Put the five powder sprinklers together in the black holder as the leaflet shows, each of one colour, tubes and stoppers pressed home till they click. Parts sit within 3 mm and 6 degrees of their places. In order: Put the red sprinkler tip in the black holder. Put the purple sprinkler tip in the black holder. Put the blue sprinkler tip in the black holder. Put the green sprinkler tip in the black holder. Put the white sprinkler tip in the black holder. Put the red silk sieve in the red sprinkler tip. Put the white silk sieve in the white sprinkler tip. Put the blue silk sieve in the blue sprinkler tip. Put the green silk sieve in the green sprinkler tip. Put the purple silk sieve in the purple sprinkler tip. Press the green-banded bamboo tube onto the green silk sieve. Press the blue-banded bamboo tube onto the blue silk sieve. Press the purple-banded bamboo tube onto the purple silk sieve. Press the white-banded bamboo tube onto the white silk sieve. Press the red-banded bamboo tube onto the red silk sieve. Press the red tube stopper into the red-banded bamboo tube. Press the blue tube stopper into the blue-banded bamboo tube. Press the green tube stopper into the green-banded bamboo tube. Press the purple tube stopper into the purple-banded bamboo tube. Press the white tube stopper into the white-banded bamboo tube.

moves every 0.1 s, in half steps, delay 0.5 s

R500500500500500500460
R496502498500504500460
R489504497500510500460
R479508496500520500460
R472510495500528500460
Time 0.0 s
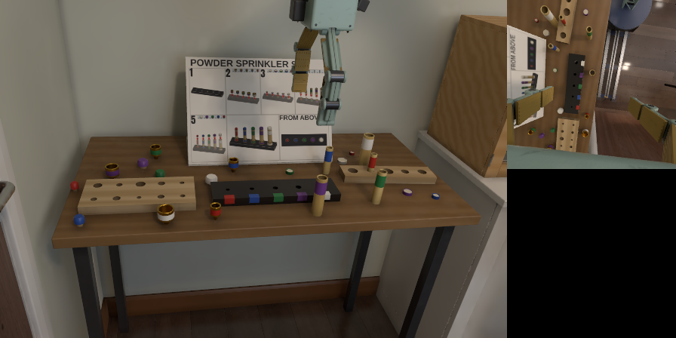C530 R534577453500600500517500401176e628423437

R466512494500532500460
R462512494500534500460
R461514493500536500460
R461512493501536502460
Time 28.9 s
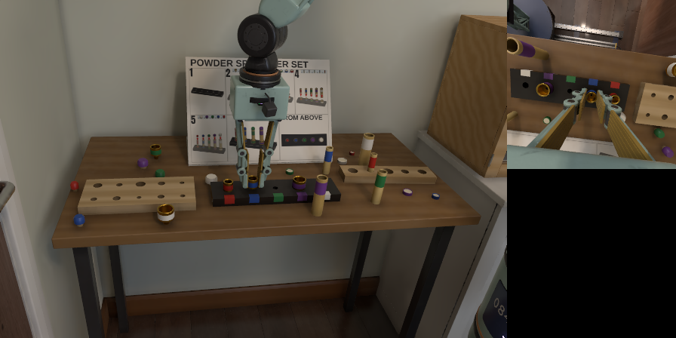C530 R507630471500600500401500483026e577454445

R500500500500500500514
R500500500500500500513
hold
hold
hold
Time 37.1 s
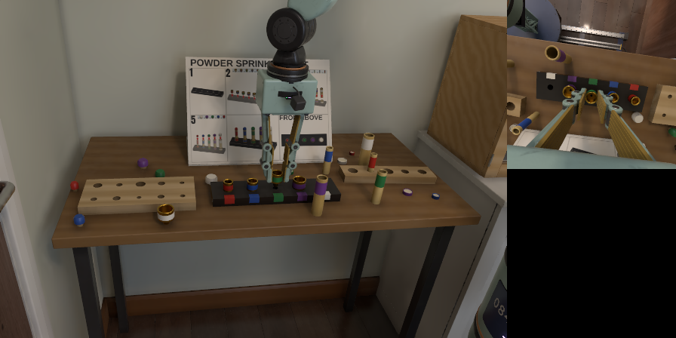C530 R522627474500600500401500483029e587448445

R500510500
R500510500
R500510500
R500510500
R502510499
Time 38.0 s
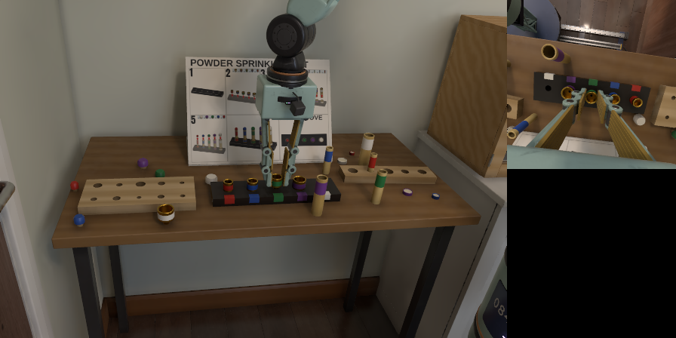C530 R522630474500600500401500483029e585449446

hold
hold
hold
hold
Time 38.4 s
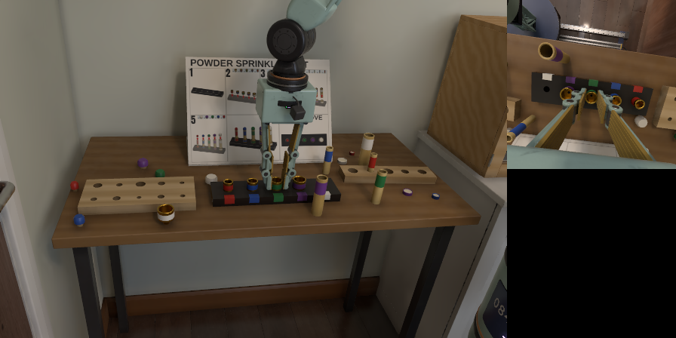C530 R522632474500600500401500483029e584450447

hold
R500500500500500500514
R500500500500500500513
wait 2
R500498500
R500482500
R497462499500500500509
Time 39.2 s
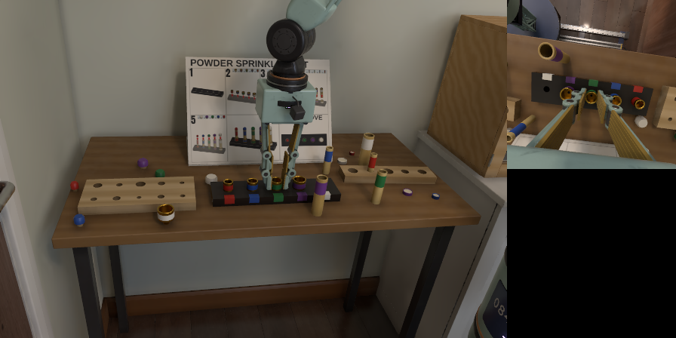C530 R522632474500600500401500483038e584450447

R486450492
R472452484
R446470471
R425488458
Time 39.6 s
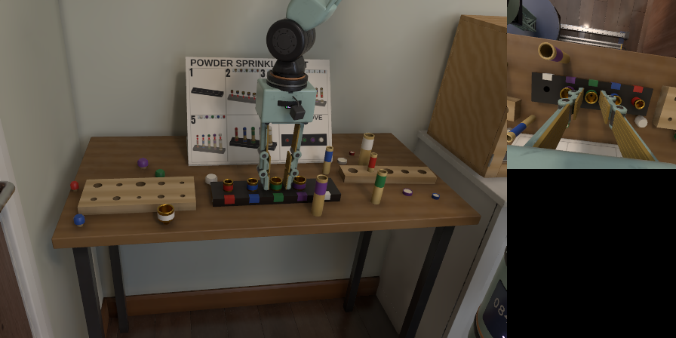C530 R522630474500600500401500483042e585450446

R408500449
R403502448
R399500445
R401502444
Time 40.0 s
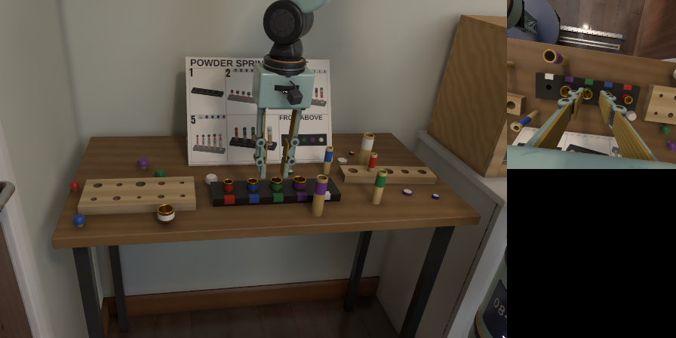C530 R517621471499600501401500483042e587447442

R402502443
R403504445
R404502447
R404502447
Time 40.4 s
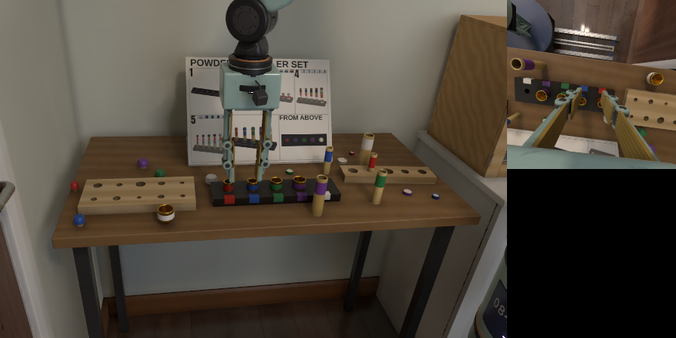C530 R495621458501600501401502483051e576453436

R412502452
R426506460
R448516475
R469528486
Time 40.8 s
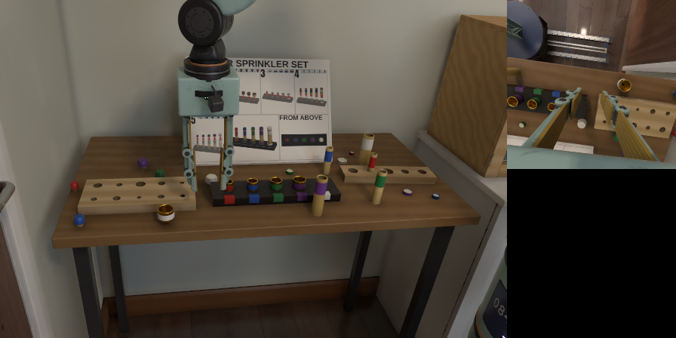C530 R477621449502600501401502483051e565461430

R487526494
R496516498
hold
hold
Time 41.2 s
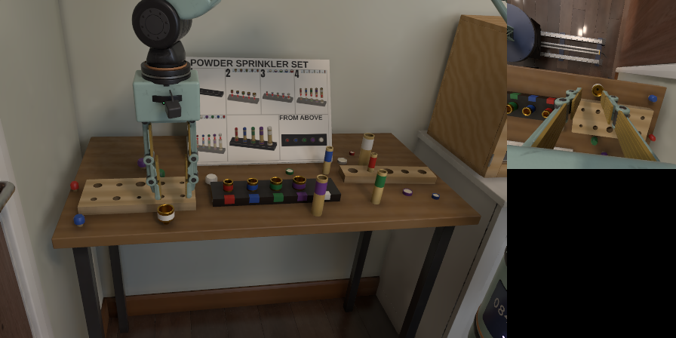C530 R462622440502600501401502483051e555469426

hold
R499512498
R501522497
R501530497
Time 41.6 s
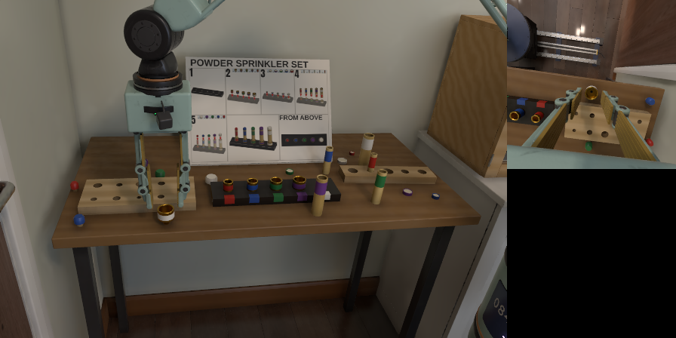C530 R460626439500600501401501483051e553471426

R500528500
R500524500
R500518500
hold
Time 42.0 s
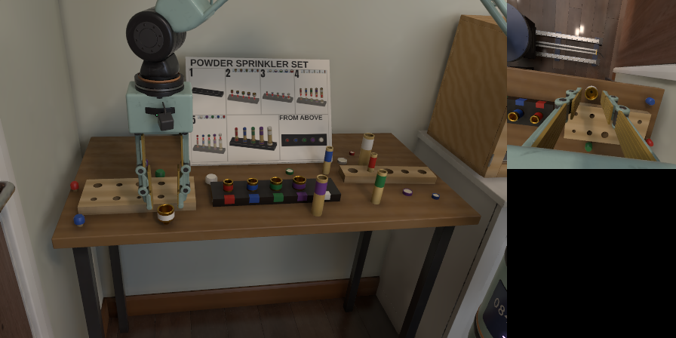C530 R460628439500600500401500483051e553472426

hold
hold
R500500500500500500460
R500500500500500500460
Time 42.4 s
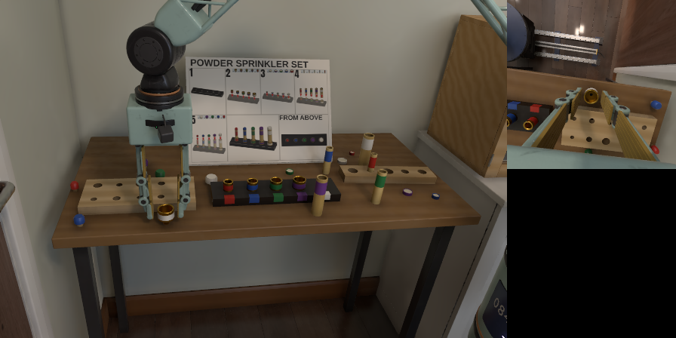C530 R460633439500600500401500483051e550474426

R500500500500500500460
R500500500500500500462
hold
hold
hold
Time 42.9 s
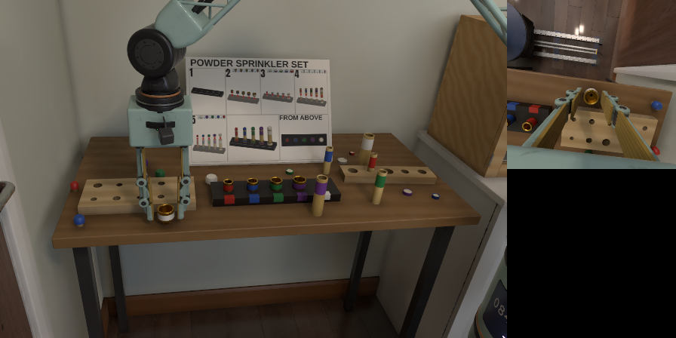C530 R460633439500600500401500483044e550474426

hold
R506486503
R516472507
R540468516
R562476527
R581480536
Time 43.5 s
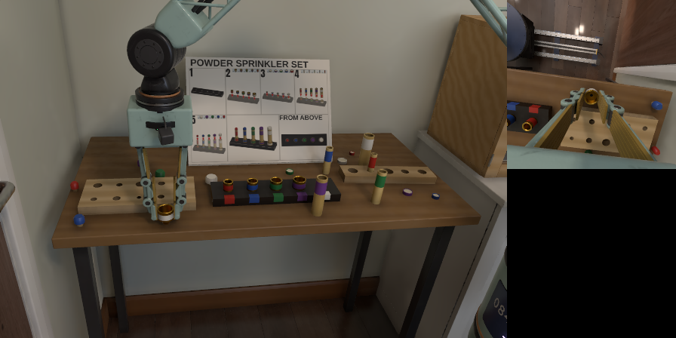C530 R460633439500600500401500483034e550474426

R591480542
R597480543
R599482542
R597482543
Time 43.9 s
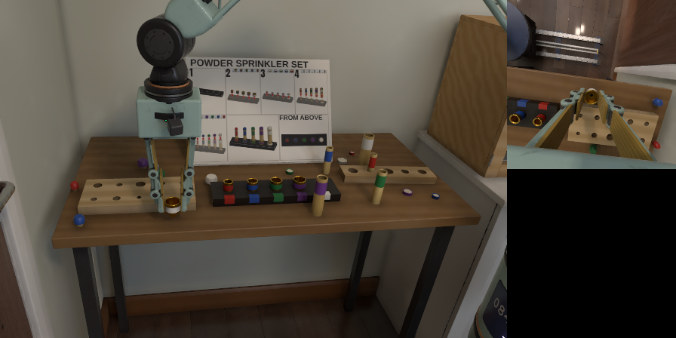C530 R468629442499600501401499483034e557467427

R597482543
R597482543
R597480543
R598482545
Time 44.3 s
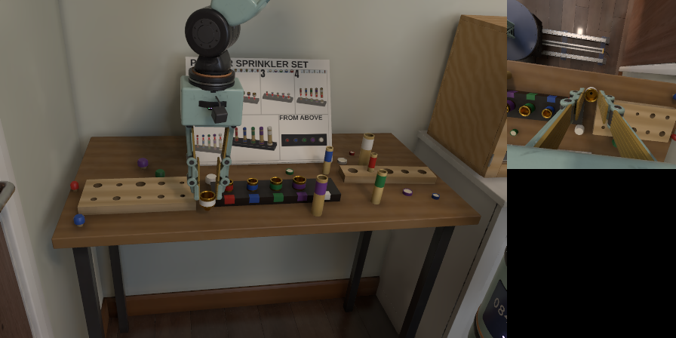C530 R487624451498600500402498483035e570456432

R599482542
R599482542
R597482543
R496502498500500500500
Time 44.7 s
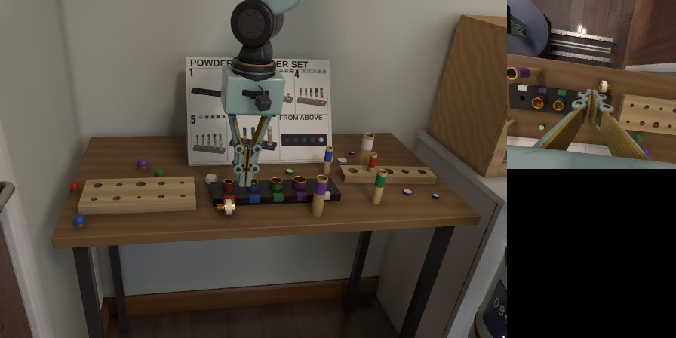C530 R507621460498600500401498483000e583448436

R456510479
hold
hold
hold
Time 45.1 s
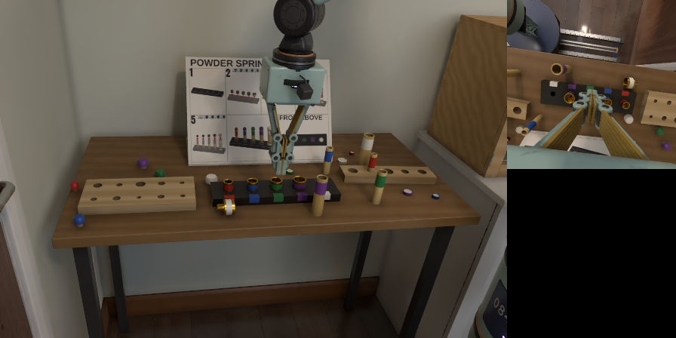C530 R528617469498600500401498483000e598440440

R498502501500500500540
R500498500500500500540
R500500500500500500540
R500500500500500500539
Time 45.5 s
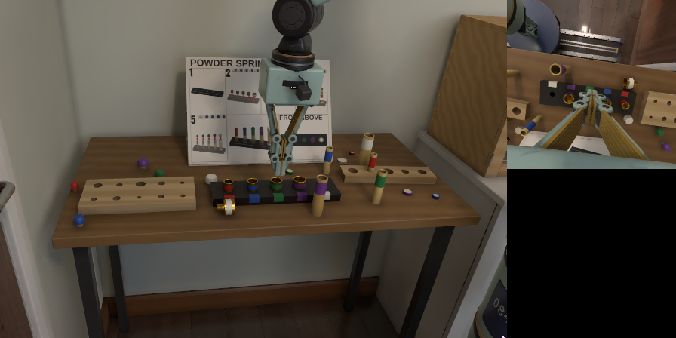C530 R523618466498600500402498483000e594442439

hold
hold
hold
hold
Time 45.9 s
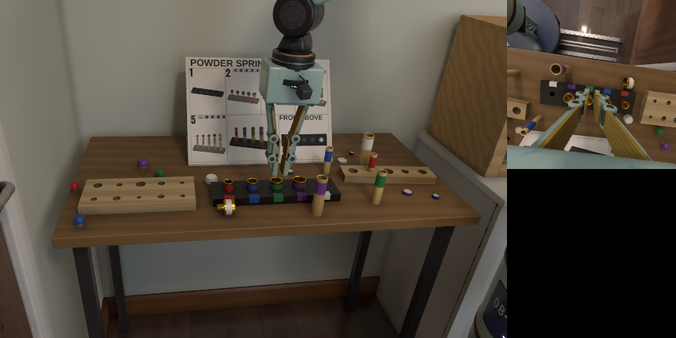C530 R522618466498600500402498483026e594442439

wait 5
R485504495
R469508486
R451514475501498497500
R437516467
R425520463500496500500
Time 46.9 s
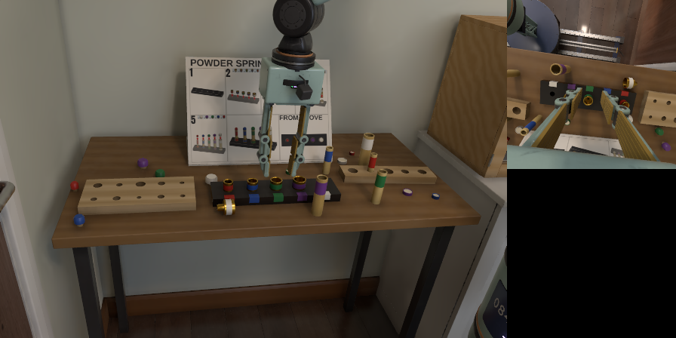C530 R522618466498600500402498483051e594442439

R420520461500496500500
R422520462500496500500
R429520465
R444516472499498503500
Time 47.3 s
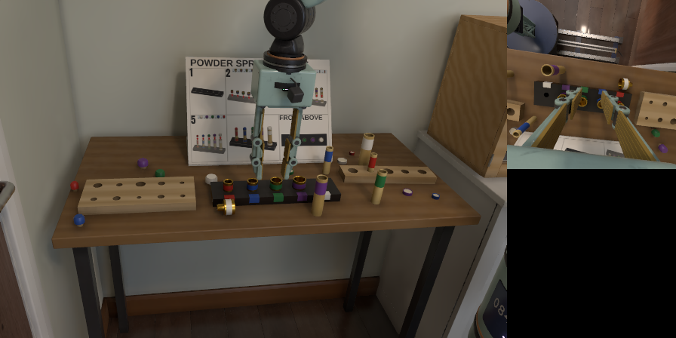C530 R515620463499600500402499482051e586446437

R460512479499498503500
R480508489
R494508497
R501506502
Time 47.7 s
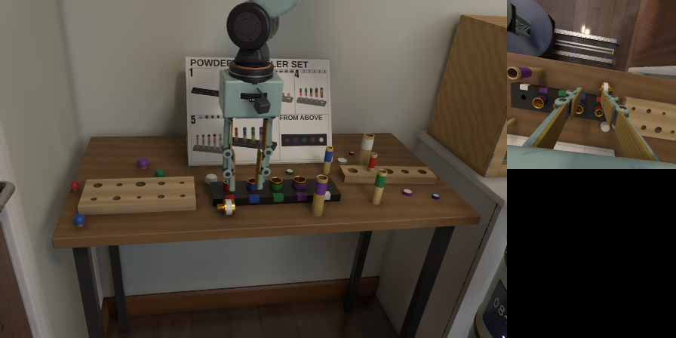C530 R499624455501600501402501480051e574454433

hold
hold
R500514500
R500530500
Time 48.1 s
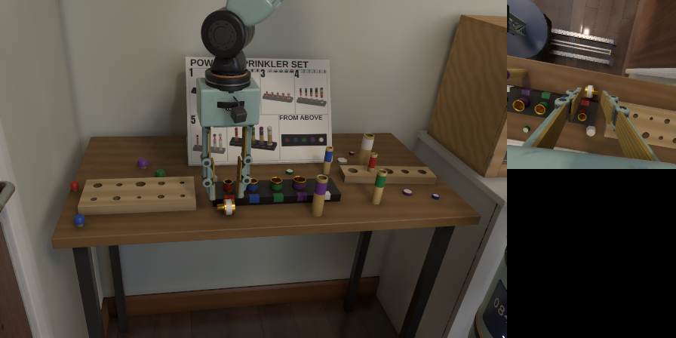C530 R492626451501600501402501479051e570457432

R500544500
R501542502
R501536502
R500524500
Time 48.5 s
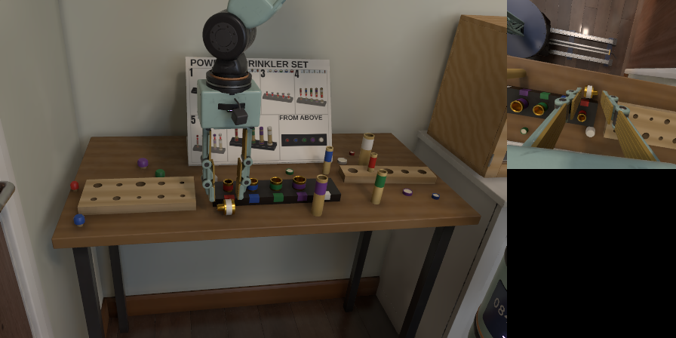C530 R492627451500600500402500479051e570457432

R500510500
R500502500
hold
R500500500501500502460
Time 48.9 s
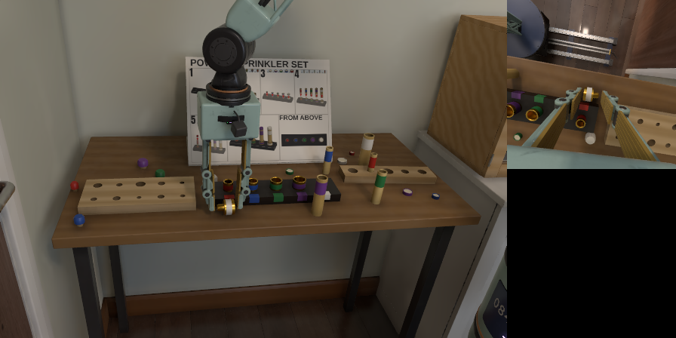C530 R492636451501600500402501479051e565461434

R500500500501500502460
R500500500500500500460
hold
R500500500500500500460
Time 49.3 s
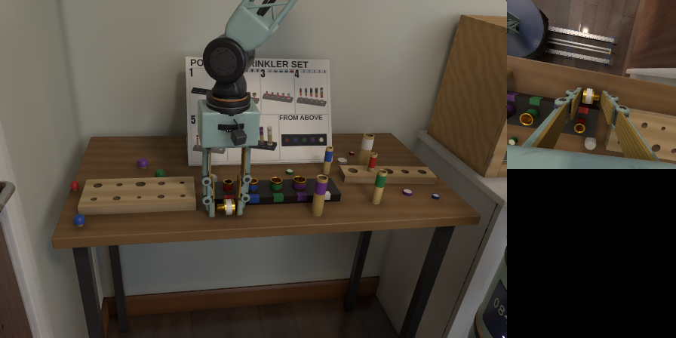C530 R492638451500600500402500479051e564462434

hold
hold
hold
hold
